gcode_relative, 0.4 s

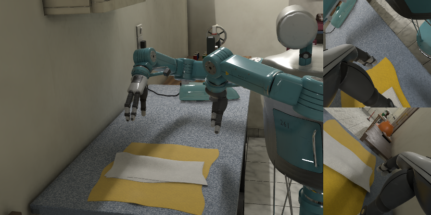R 598 -313 946, 16 13 -98, 75 63 20, 96, tips 15 -10 124, 21 105 124, 4 105 125. L 463 -55 950, 20 9 -98, 60 77 19, 96, tips 15 9 124, 21 -105 124, 4 -104 126. Camera 1195 856 1399, -48 -82 -31, -85 52 -5

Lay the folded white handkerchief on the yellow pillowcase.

T1 G91 G1 X-34.9 Y-8.6 Z17.0 A-2.6 B3.5 C-3.7 S96.0
T2 G91 G1 X-0.3 Y53.0 Z12.1 A-2.1 B4.2 C4.9 S96.0
